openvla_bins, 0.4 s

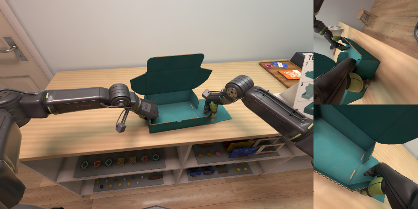R 250 53 649, 3 84 54, -14 -53 84, 47, tips 15 27 127, 21 84 129, 4 94 125, -13 97 122, -27 94 107. L -42 64 643, -11 33 94, -99 -13 -7, 3, tips 17 -39 124, 23 -59 126, 3 -55 124, -12 -52 120, -27 -54 109. Base. Head 12 46. Camera 1383, 0 -69 -72

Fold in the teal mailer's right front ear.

127 140 118 124 142 142 53 128 129 125 128 118 125 128 113 126 128 115 128 128 118 131 128 128 128 128 128 128 0 128 128 128 128 128 128 128 128 128 128 128 128 128 128 128 128 128 128 128 128
